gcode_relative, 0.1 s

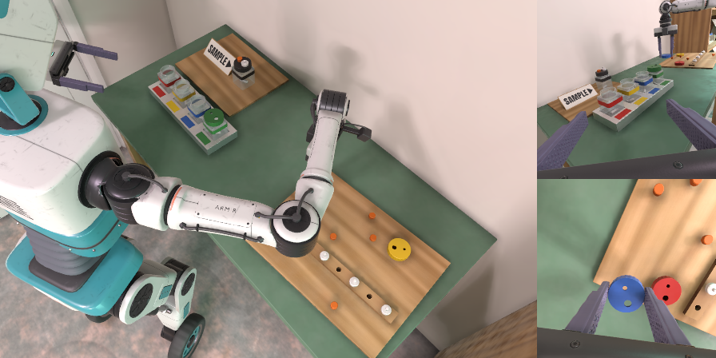R 411 -504 73, 0 0 -100, -100 5 0, 56. L 444 202 118, 33 -92 -21, -94 -33 0, 128. Base. Camera -199 -640 996, 48 23 -84, 43 -90 0

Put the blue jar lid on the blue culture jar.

T1 G91 G1 X1.2 Y8.6 Z2.0 A-0.1 B0.0 C3.9 S53.6
